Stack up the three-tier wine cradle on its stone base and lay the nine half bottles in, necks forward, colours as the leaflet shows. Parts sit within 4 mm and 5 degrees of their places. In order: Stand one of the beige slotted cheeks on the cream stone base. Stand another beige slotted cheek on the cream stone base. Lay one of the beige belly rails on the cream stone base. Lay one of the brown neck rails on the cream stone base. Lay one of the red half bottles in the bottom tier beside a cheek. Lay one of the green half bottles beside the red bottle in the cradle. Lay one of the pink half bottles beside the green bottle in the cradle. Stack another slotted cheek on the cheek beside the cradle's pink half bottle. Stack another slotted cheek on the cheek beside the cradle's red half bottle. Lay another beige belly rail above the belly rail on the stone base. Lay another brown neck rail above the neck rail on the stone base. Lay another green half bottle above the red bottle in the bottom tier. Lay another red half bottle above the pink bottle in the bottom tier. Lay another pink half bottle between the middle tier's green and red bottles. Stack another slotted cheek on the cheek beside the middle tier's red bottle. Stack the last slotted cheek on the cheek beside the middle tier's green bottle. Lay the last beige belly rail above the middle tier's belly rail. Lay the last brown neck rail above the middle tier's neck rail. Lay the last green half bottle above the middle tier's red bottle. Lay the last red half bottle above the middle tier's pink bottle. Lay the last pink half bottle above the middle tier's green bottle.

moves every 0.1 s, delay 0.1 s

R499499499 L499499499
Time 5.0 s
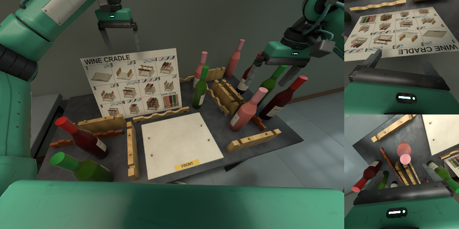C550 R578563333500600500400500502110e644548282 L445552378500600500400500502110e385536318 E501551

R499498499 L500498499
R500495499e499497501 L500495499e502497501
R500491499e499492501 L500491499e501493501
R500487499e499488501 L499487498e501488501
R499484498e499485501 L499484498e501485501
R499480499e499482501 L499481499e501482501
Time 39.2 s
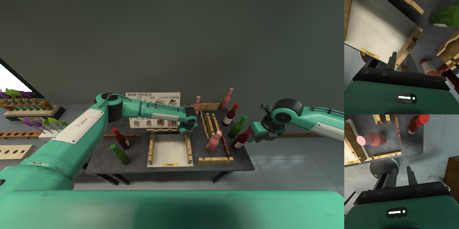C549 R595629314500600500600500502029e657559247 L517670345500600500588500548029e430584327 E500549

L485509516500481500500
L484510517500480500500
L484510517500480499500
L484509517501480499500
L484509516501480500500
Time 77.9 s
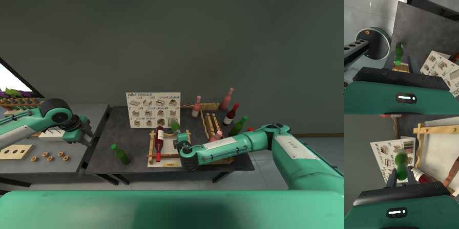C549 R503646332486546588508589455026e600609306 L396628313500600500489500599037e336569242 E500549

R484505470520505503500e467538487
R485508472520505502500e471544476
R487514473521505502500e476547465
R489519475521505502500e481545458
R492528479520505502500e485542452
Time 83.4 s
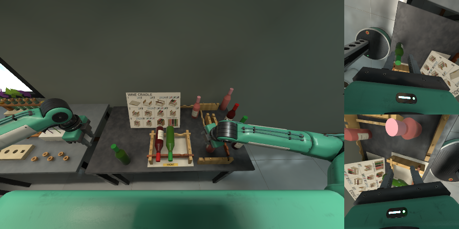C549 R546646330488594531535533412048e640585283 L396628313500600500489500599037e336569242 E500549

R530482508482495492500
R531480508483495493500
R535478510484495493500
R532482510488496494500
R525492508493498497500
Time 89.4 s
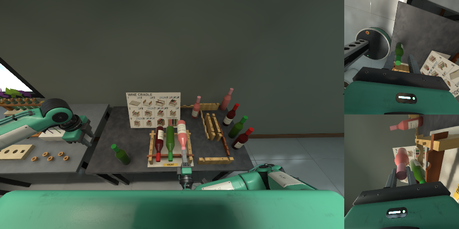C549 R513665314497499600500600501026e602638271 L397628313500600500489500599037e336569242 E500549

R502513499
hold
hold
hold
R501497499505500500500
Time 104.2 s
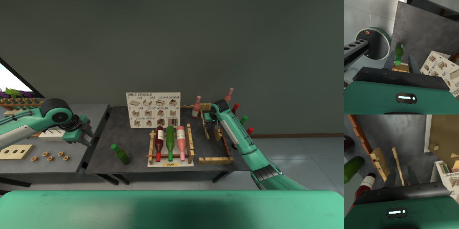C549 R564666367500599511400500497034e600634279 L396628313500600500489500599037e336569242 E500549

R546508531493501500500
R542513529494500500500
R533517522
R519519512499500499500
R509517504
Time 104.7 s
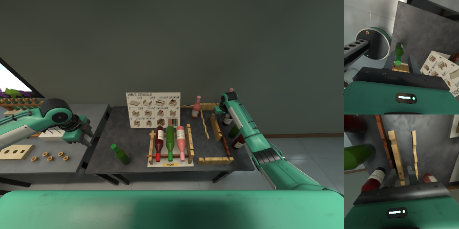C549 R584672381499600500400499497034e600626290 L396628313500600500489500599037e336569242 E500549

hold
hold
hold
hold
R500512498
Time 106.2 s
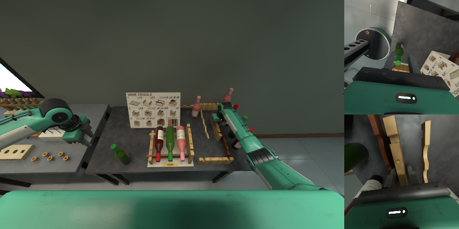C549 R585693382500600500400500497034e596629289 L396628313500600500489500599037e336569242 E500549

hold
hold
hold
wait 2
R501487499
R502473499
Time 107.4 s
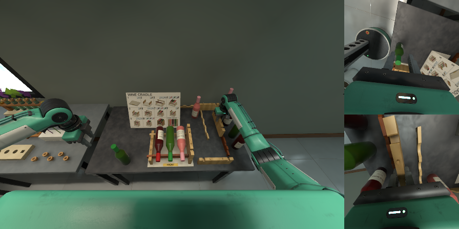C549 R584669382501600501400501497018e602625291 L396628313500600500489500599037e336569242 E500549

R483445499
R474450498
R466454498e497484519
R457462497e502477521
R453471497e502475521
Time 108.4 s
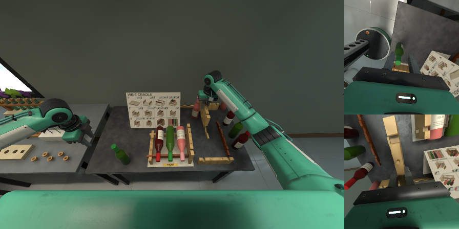C549 R543637379501600500400501497018e598606309 L396628313500600500489500599037e336569242 E500549

R446494483e487477519
R447494480e481486516
R448494479e478487516
R448493476e476490514
R451492475500500501500e477485515
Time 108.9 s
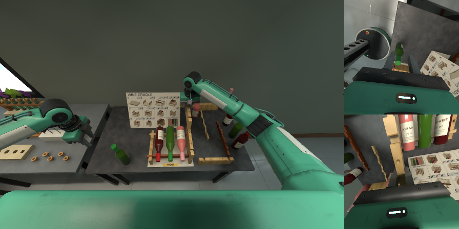C549 R516635370501600500400501497018e589598318 L396628313500600500489500599037e336569242 E500549

R452491471e475488513
R455490469e476485513
R454491467e472490511
R454492468e468492510
R454497468e465490510
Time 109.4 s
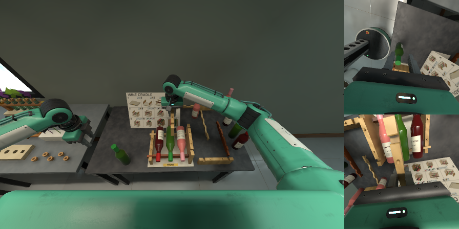C549 R491631354500600500400500497018e575592324 L397628313500600500489500599037e336569242 E500549

R455502470e466493507
R458512470e465504502
R461521471e466513497
R468533475
R475541479
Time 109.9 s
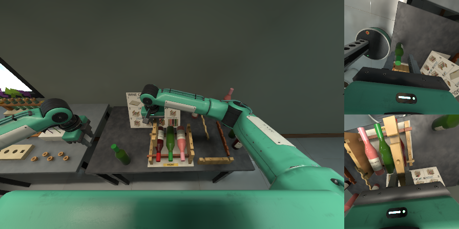C549 R469637339500600500400500497018e559595324 L397628313500600500489500599037e336569242 E500549

R483548485
R489548490
R495540495
R499528498
R501514499e498503498
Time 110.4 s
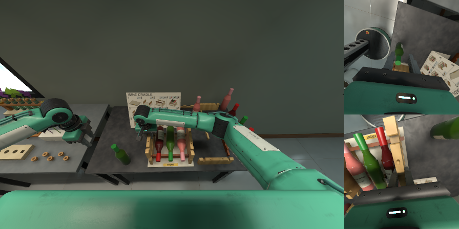C549 R461660334500600500400500497018e553606318 L397628313500600500489500599037e336569242 E500549

hold
hold
hold
R501501501
R501504503
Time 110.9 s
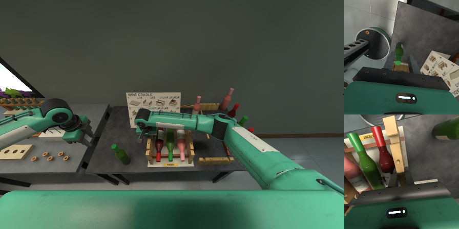C549 R461663334500600500400500497018e553606319 L397628313500600500489500599037e336569242 E500549

R501506502
R501507500
R501508499
R501508499
R502507499
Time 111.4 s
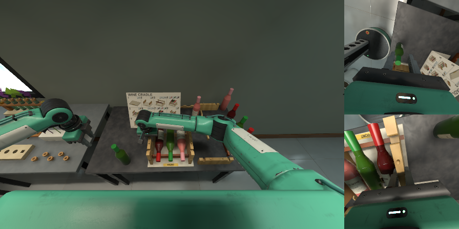C549 R461667335500600500400500497018e553607318 L397628313500600500489500599037e336569242 E500549

R501504499
R501501499
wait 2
R501501499500500500514
R501501499500500500511
hold
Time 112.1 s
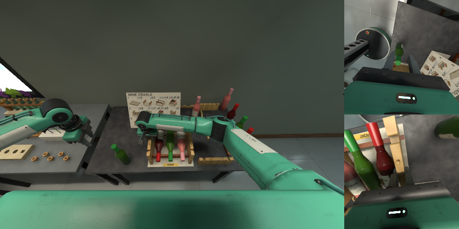C549 R461669335500600500400500497030e553608317 L397628313500600500489500599037e336569242 E500549

hold
R501493499
R502482499
R503467501
R504455504
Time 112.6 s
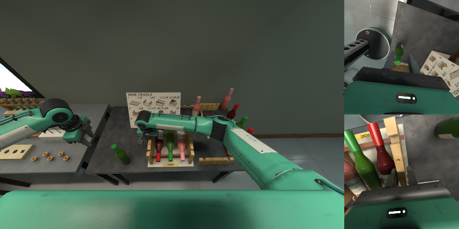C549 R462664335500600500400500497029e554606319 L397628313500600500489500599037e336569242 E500549

R509452510e507476513
R517459518500499500500
R527475528
R534493536
R538509540
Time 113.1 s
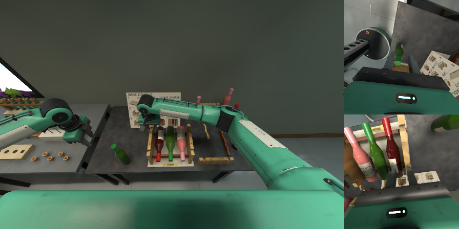C549 R470646345500600500400500496029e562596323 L397628313500600500489500599037e336569242 E500549

R537518540
R537522537
R538522534
R541521531501499500500e520500497
R545521528e522500497
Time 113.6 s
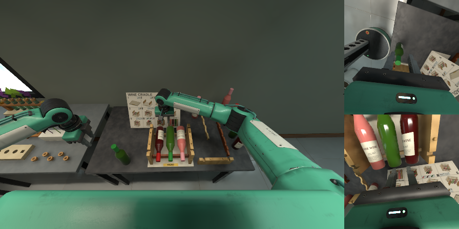C549 R489656365500600500400500496029e573597322 L397628313500600500489500599037e336569242 E500549

R549520524e525501495
R552519520500500500500
R554515518
R555512515
R556509512
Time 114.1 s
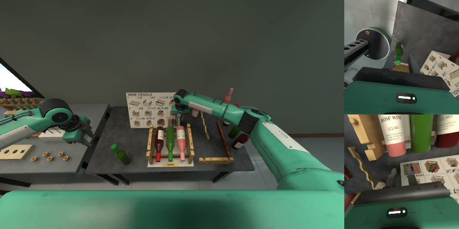C549 R514666377500600500400500495029e588598318 L397628313500600500489500599037e336569242 E500549

R556507509e531497490
R555507506e530495489
R555506505e529496488
R556510505e526499487
R556514505e522501487
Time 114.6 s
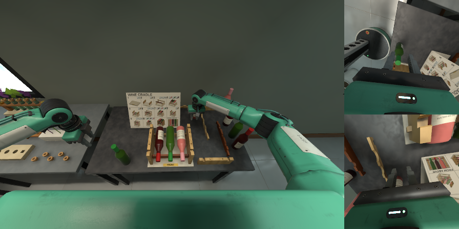C549 R542670382500600500400500495029e604597312 L396628313500600500489500599037e336569242 E500549

R552520505e516503488
R545526505e509506491
R532529503
R517526502
R506518500
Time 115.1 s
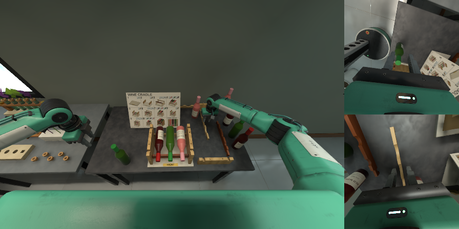C549 R564683384500600500400500496029e608600307 L396628313500600500489500599037e335569242 E500549

hold
R500501499
hold
hold
R501512498
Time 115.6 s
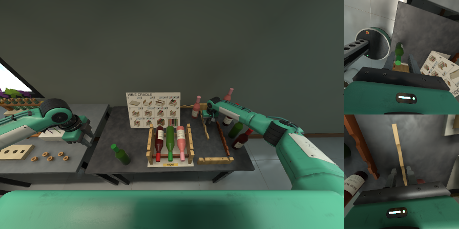C549 R565686385500600500400500496029e608601307 L396628313500600500489500599037e336569242 E500549

R501525498
R501533498
R501532499
R501527499
R501518499
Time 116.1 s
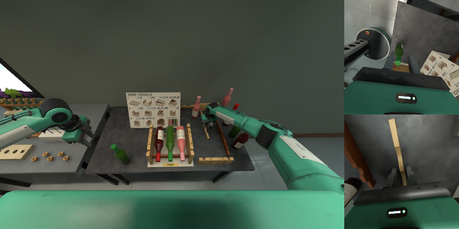C549 R565701384500600500400500496029e601608307 L396628313500600500489500599037e336569242 E500549

R501509499
R500504499
R500501499
hold
R500499499500500500471
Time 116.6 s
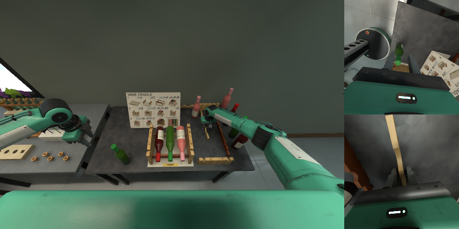C549 R565704384500600500400500496029e599609307 L396628313500600500489500599037e336569242 E500549

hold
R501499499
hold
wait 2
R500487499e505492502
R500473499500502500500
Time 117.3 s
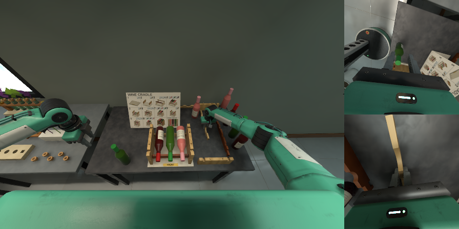C549 R565704384500600500400500495011e600608307 L396628313500600500489500599037e336569242 E500549

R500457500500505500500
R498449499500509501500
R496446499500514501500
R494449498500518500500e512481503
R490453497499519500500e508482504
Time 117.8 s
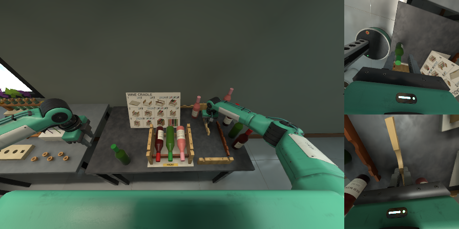C549 R564681384500600501401500512006e610599307 L396628313500600500489500599037e335569242 E500549

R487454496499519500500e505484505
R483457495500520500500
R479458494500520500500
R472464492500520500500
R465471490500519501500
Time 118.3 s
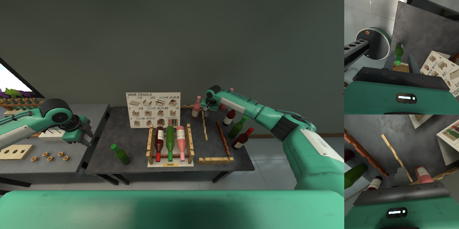C549 R555658382500600500411500545000e611593309 L396628313500600500489500599037e336569242 E500549

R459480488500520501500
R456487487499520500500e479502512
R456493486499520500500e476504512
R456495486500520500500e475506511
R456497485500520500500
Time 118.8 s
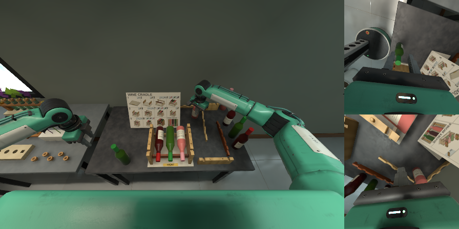C549 R533651376500600500433500574000e601594314 L396628313500600500489500599037e336569242 E500549

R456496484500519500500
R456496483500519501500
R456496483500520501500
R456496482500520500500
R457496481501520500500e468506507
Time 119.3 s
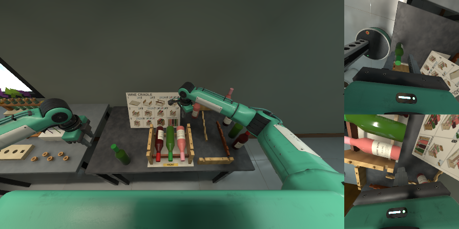C549 R510649368500600499463500593000e587600318 L397628313500600500489500599037e336569242 E500549

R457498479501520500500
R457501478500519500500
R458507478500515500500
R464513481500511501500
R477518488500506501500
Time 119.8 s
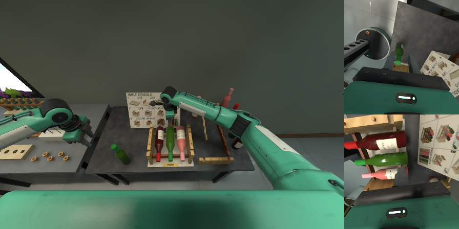C549 R488651358501600500494500600000e570605318 L397628313500600500489500599037e336569242 E500549

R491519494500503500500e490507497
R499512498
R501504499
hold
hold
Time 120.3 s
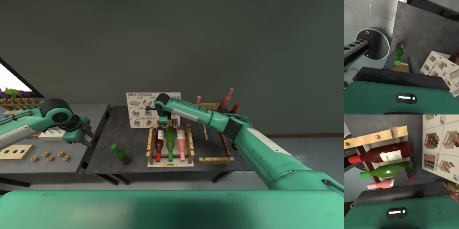C549 R483657356500600500498500600000e568607317 L397628313500600500489500599037e336569242 E500549

R502488499500499500528
R504476500500498500500
R511466504500493501500
R519465508500489501500
R528475512500485500500
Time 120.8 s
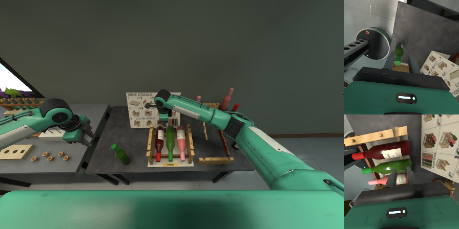C549 R486647357500600500491500600028e572603319 L397628313500600500489500599037e336569242 E500549

R534487515500482500500e524484504
R537500516500480500500e527488500
R538507516500480500500e526491498
R538512514500481500500
R538514514500481500500
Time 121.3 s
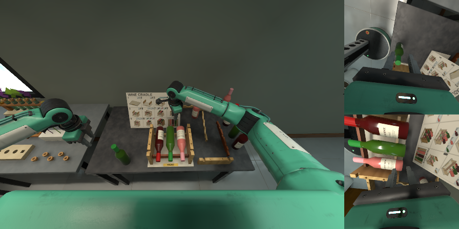C549 R503645365500600500459500591028e586597319 L397628313500600500489500599037e336569242 E500549

R539515513500480500500
R539516512500480500500
R539516510500481500500
R539517509500481500500
R539518508501481500500
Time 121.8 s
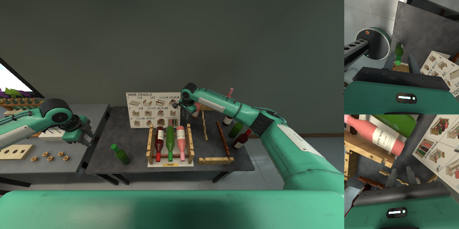C549 R523653372500600500430500572028e598597315 L397628313500600500489500599037e336569242 E500549

R538519507501480500500e520497491
R538519507500480500500
R539519507500480500500
R537521506500481500500
R536521507500481500500
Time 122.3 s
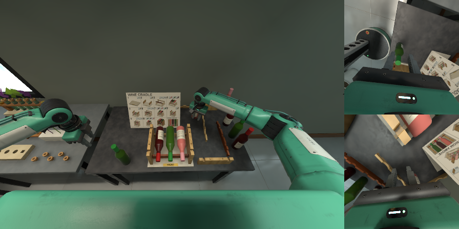C549 R542664376500600500410500543028e608597309 L396628313500600500489500599037e336569242 E500549

R535522506500480500500
R535525505501481500500
R535530505501483500500
R534534505500486500500e501506496
R523531503500491500500
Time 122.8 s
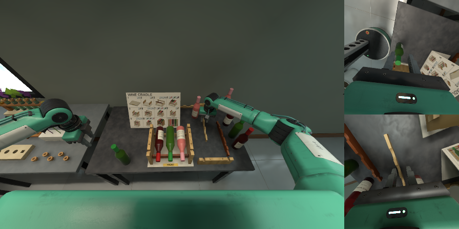C549 R560678380500600500401500511028e611599306 L396628313500600500489500599037e336569242 E500549

R511524502
R503513500
hold
hold
R500499499
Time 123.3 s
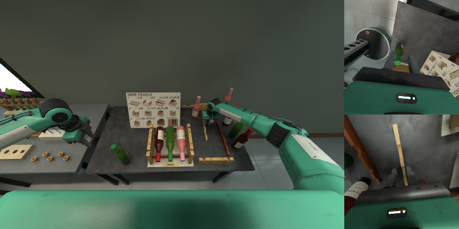C549 R565686381500600500400500506028e610601305 L396628313500600500489500599037e336569242 E500549

R500501499
R499512499
R499524499
R500532499
R500531500
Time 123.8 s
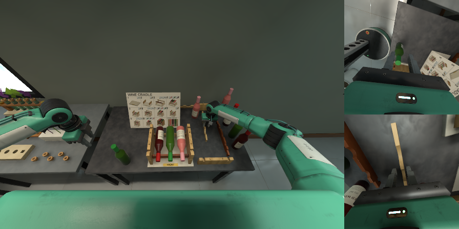C549 R564695381500600500400500506028e606605305 L396628313500600500489500599037e336569242 E500549

R501526499
R500517499
R501509499
R500504499
R500501499
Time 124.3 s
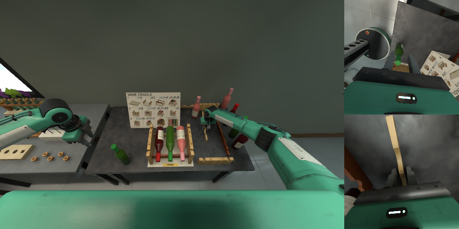C549 R564704381500600500400500506028e602609305 L396628313500600500489500599037e336569242 E500549

hold
hold
R501499499500500500472
hold
hold
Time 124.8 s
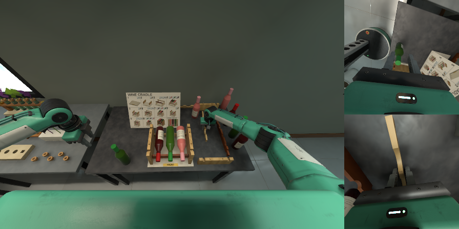C549 R564704381500600500400500506011e601609305 L396628313500600500489500599037e336569242 E500549

hold
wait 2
R501487499
R501473499500501500500e512486502
R500457499501505500500e518480503
R498448498500509500500e519479502
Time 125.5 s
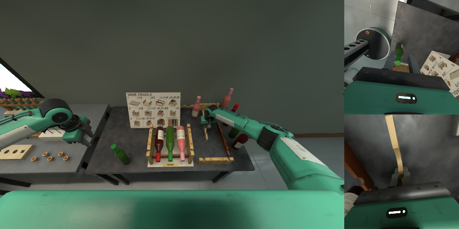C549 R564697381500600500400500507011e607604305 L396628313500600500489500599037e336569242 E500549

R495444498500514500500e516480502
R492446498500518500500e511482503
R488448497499520500500e507484503
R484450496499521501500e503486505
R478454494500520501500e500488507
